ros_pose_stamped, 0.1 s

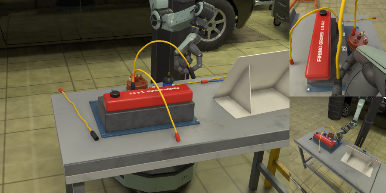R 284 531 178, 7 53 -85, 65 -66 -36, 5, tips 22 38 128, 24 70 131, 8 53 76, -13 51 67. Base. Camera 1418 1545 843, -58 -67 -46, -76 65 2
pose: {position: {x: 0.2835, y: 0.5314, z: 0.1782}, orientation: {x: -0.903, y: -0.327, z: -0.127, w: 0.247}}
gripper: {position: 0.0048}
thumb: {thumb_x: 0.0220, thumb_y: 0.0378, thumb_z: 0.1284}
index: {index_x: 0.0241, index_y: 0.0700, index_z: 0.1312}
middle: {middle_x: 0.0081, middle_y: 0.0534, middle_z: 0.0764}
ring: {ring_x: -0.0133, ring_y: 0.0513, ring_z: 0.0669}
base: {forward: 0.0000, left: 0.0000, turn_left: 0.000}

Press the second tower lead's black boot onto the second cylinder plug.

pose: {position: {x: 0.3212, y: 0.5119, z: 0.2028}, orientation: {x: -0.890, y: -0.369, z: -0.174, w: 0.205}}
gripper: {position: 0.0000}
thumb: {thumb_x: 0.0232, thumb_y: 0.0508, thumb_z: 0.1231}
index: {index_x: 0.0265, index_y: 0.0563, index_z: 0.1236}
middle: {middle_x: 0.0081, middle_y: 0.0534, middle_z: 0.0763}
ring: {ring_x: -0.0133, ring_y: 0.0513, ring_z: 0.0668}
